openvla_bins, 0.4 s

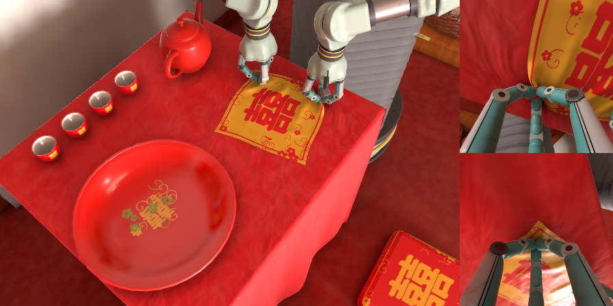R 79 -203 1112, 8 59 81, 97 12 -19, 0, tips 0 -9 142, 6 3 143, -7 3 143. L 234 -144 1061, 3 56 83, -94 29 -16, 1, tips 0 9 142, 7 -4 141, -7 -4 141. Camera 831, -7 -55 -83

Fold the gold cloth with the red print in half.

129 130 126 128 128 128 25 128 151 114 103 113 108 154 114 107 125 128 127 128 128 128 34 128 128 128 126 129 127 129 129 127
